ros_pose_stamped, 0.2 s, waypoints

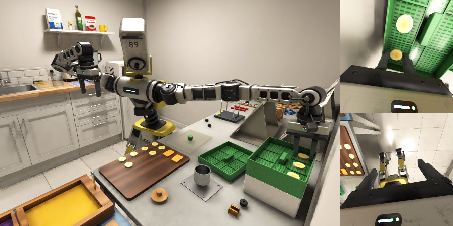R 281 -111 262, 0 0 -100, 0 -100 0, 110. L 89 810 127, 2 11 -99, -19 -98 -11, 35. Base. Camera 809 716 486, -78 -51 -35, -55 83 0
right_pose: {position: {x: 0.2809, y: -0.1112, z: 0.2617}, orientation: {x: -1.000, y: 0.000, z: 0.000, w: 0.000}}
right_gripper: {position: 0.1100}
left_pose: {position: {x: 0.0886, y: 0.8096, z: 0.1268}, orientation: {x: -0.994, y: 0.094, z: -0.006, w: 0.053}}
left_gripper: {position: 0.0351}
base: {forward: 0.0000, left: 0.0000, turn_left: 0.000}

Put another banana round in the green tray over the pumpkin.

right_pose: {position: {x: 0.2810, y: -0.1109, z: 0.2616}, orientation: {x: -1.000, y: 0.000, z: 0.000, w: 0.000}}
left_pose: {position: {x: 0.0886, y: 0.8096, z: 0.1278}, orientation: {x: -0.994, y: 0.094, z: -0.006, w: 0.053}}
left_gripper: {position: 0.0348}
base: {forward: 0.0000, left: -0.0001, turn_left: 0.000}
